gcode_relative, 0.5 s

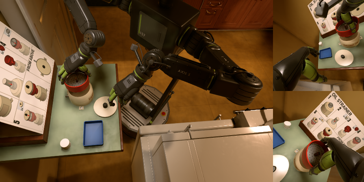R 485 -103 167, 0 -2 -100, 91 -42 1, 96, tips 15 -7 124, 22 115 118, 4 113 122, -14 108 121, -27 105 102. L 433 135 214, 1 0 -100, -95 32 -1, 83, tips 15 3 124, 24 -96 125, 7 -96 125, -10 -40 66, -22 -39 60. Base. Camera 716 389 879, -44 -30 -85, -66 74 8

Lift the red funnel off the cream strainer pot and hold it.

T1 G91 G1 X-1.3 Y-5.7 Z0.9 A0.6 B0.1 C47.9 S90.9
T1 M100 (thumb) -0.7 -1.6 -0.9
T1 M100 (index) -1.2 -1.1 0.3
T1 M100 (ring) 0.6 1.2 -0.9
T2 G91 G1 X0.2 Y-1.1 Z0.0 A0.0 B0.0 C0.0 S83.3
